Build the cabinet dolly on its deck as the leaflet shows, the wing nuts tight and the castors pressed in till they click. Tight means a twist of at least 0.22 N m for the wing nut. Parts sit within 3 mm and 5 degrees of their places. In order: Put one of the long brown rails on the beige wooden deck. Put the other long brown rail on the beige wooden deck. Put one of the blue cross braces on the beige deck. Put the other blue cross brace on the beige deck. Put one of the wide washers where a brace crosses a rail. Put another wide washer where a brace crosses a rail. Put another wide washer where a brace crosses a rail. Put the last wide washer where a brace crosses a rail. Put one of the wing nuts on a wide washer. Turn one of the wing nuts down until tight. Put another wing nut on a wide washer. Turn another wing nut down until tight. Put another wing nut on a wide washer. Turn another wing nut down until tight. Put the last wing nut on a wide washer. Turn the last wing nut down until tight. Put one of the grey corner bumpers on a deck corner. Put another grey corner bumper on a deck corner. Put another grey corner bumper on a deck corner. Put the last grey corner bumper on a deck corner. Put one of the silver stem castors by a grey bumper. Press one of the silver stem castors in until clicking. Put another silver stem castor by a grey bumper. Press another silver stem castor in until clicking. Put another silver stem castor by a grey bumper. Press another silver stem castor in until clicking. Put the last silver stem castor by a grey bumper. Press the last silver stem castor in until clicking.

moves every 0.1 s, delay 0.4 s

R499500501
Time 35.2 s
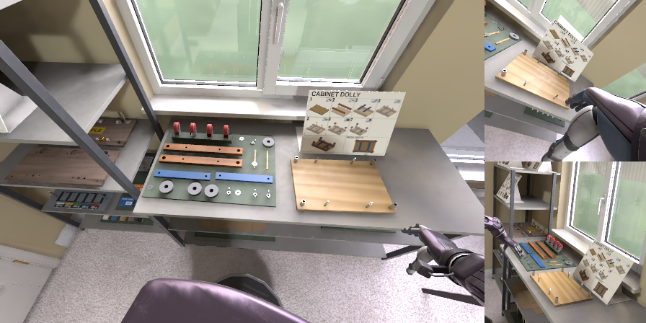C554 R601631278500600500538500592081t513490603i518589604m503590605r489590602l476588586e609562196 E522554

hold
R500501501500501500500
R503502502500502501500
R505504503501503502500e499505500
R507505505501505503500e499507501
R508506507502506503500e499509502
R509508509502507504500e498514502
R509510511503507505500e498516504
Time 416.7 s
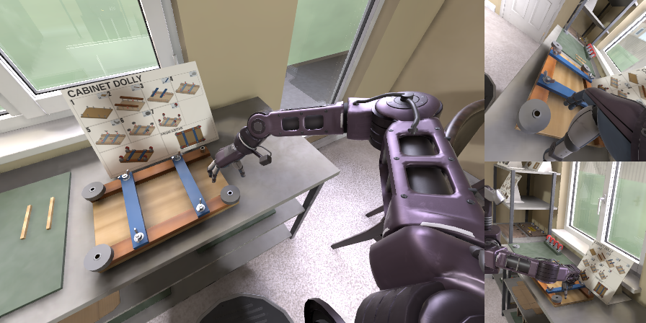C549 R487619344500600500400500491076t512495605i520584605m505584605r492534555l482533550e564553319 E485549

hold
hold
B500501501
B502505506
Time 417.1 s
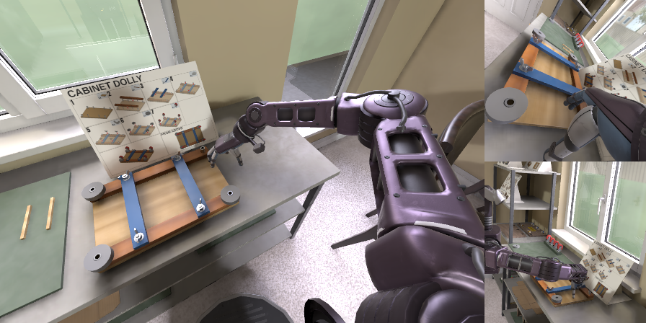C549 R486618352499600500400499500076t512495605i520584606m505584605r492534555l482533550e562553320 E485549

B504511515
B507519526
R497500499500500499500 B510527535
B512535545
B514541553
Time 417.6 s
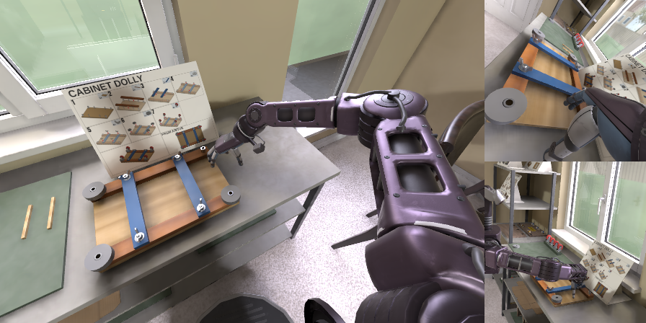C549 R486618352499600500400499500076t512495605i520584606m505584605r492534555l482533550e559553321 E485549

B515547561
B517552567
B517556573
R499499499 B518560577
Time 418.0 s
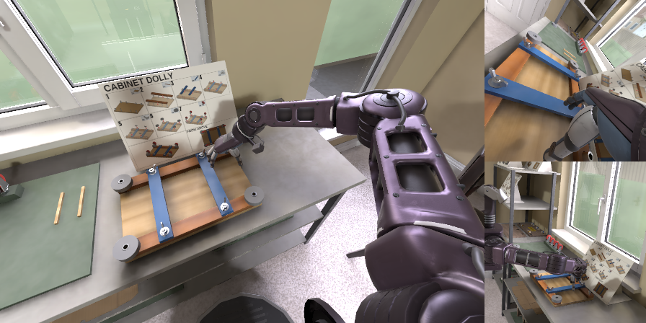C549 R485618352500600500400500500076t512495605i520584606m505584605r492534555l482533550e556553321 E485549

B519563582
B520565584
B520566586
B520565584
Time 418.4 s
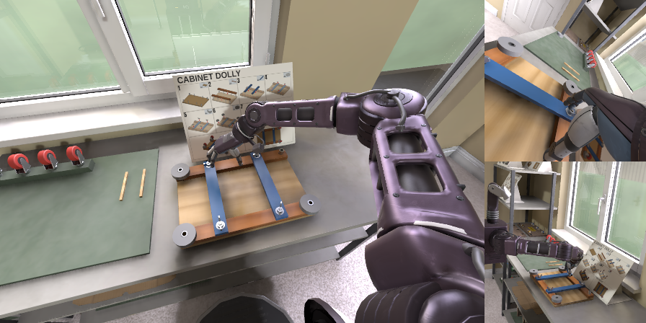C549 R486618352500600500400500500076t512495605i520584606m505584605r492534555l482533550e555553322 E485549

B519565584
B519563581
B518560578
B518556572
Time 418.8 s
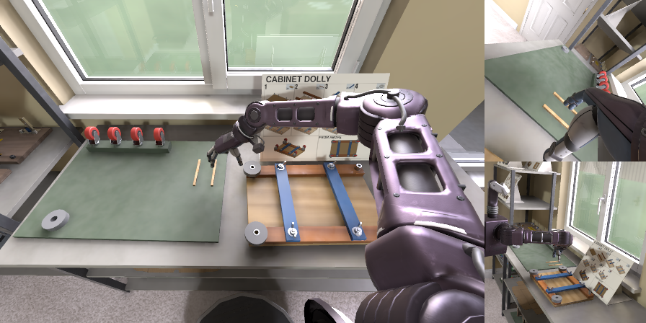C549 R486618352500600500400500500076t512495605i520584606m505584605r492534555l482533550e555553322 E485549

B516550565
B515545559
B513540553
B511533543
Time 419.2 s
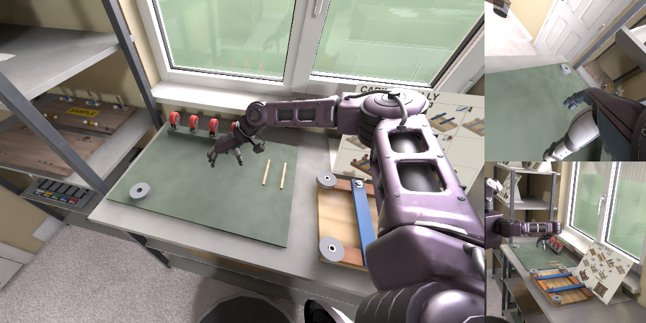C549 R486618352500600500400500500076t512495605i520584606m505584605r492534555l482533550e557553321 E485549

B509526534
B507518524
B504511514
hold
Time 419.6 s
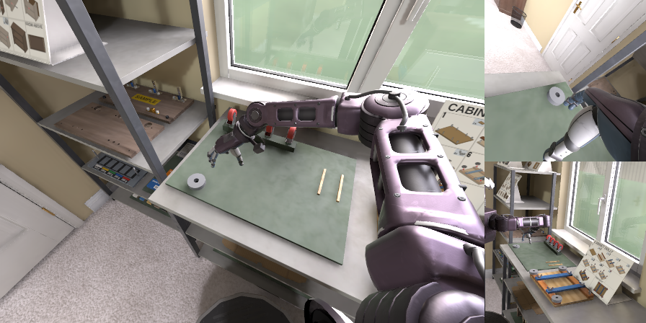C549 R487618352500600500400500500076t512495605i520584606m505584605r492534555l482533550e559553321 E485549

hold
hold
hold
hold
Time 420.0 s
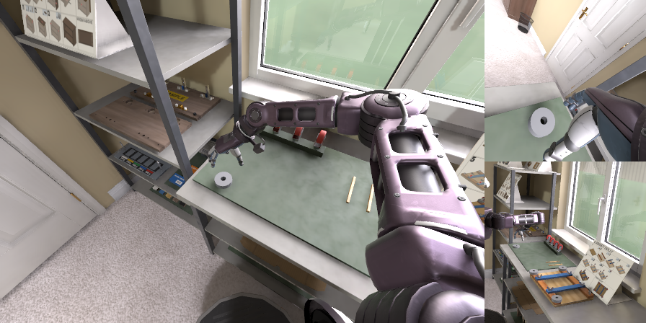C549 R487618352500600500400500500076t512495605i520584606m505584605r492534555l482533550e562553320 E485549

hold
hold
R493500498500499500500
R486501498500498500500
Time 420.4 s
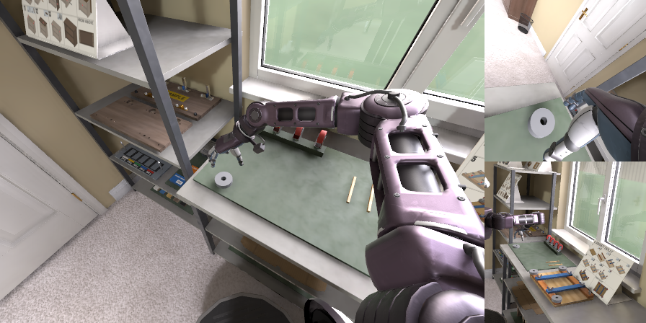C549 R486618352500600500400500500076t512495605i520584606m505584605r492534555l482533550e561553320 E485549

R483501498
R486501498500499500500
R493500498
hold
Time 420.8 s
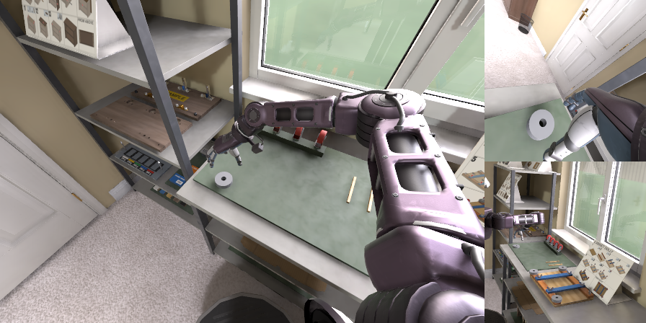C549 R483618352500600500400500499076t512495605i520584606m505584605r492534555l482533550e559553321 E485549

hold
hold
hold
R502508495
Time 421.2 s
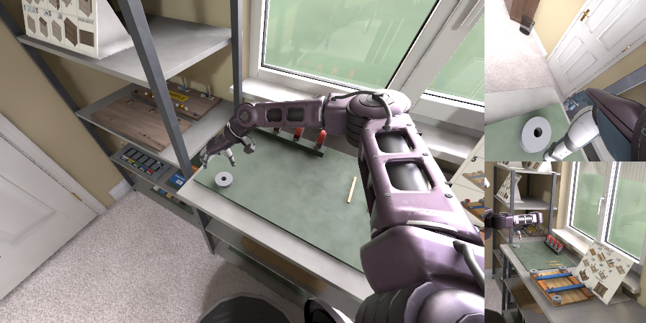C549 R480619352500600500400500498076t512495605i520584606m505584605r492534555l482533550e557554321 E485549

R505517492
R506524491
R504527493
R502524496e498511500
R500518498
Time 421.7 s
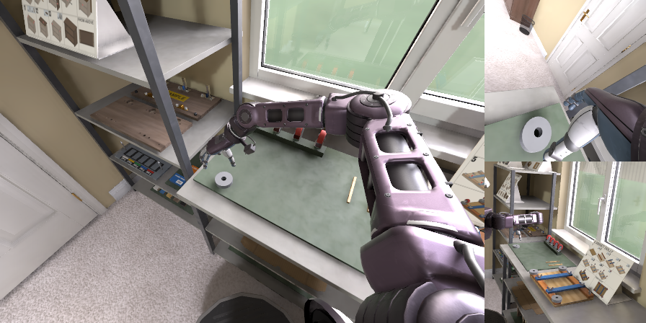C549 R481621351500600500400500498076t512495605i520584606m505584605r492534555l482533550e558555321 E485549

R500513499
R500511499
R499506499
R499502498
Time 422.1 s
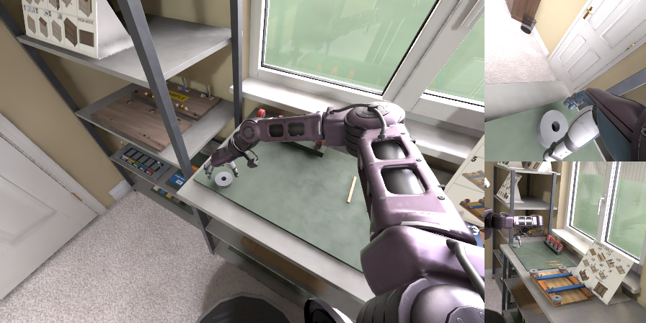C549 R482631349500600500400500498076t512495605i520584606m505584605r492534555l482533550e557560321 E485549

hold
Rt500504500i500496500m500495500
hold
Rt500504500i500496500m500494500
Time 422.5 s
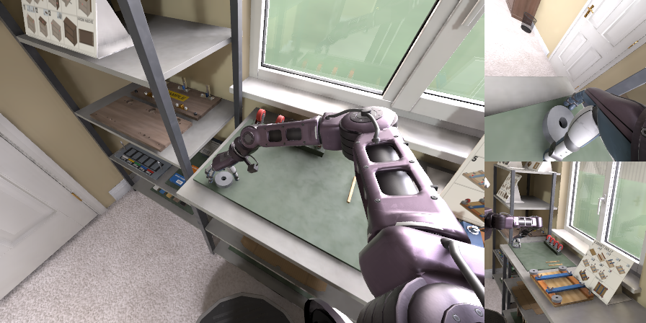C549 R482635349499600500400499498076t512495605i520584606m505584605r492534555l482533550e557562321 E485549

Rt500504500i500496500m500495501
Rt500504500i500496500m500495500
Rt500504500i500496500m500495500
Rt500504500i500496500m500495500
